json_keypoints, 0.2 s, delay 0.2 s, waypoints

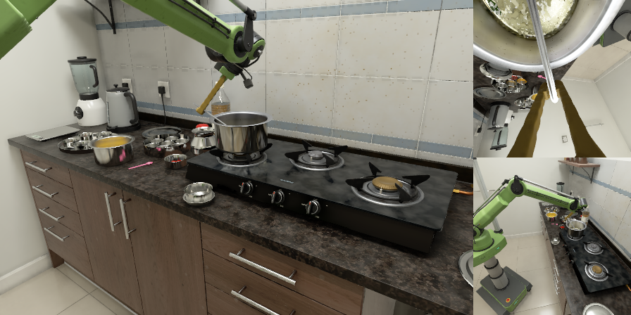R 549 704 242, -60 16 -78, -26 -97 0, 9. Camera 515 -379 472, 12 93 -35, 99 -14 -3
{"arm": {"points": [621.1, 684.6, 336.2, 552.8, 718.5, 242.3, 545.2, 690.0, 242.3]}}

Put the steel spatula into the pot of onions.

{"arm": {"points": [622.4, 684.4, 335.8, 558.2, 734.8, 242.2, 541.7, 673.3, 242.0]}}
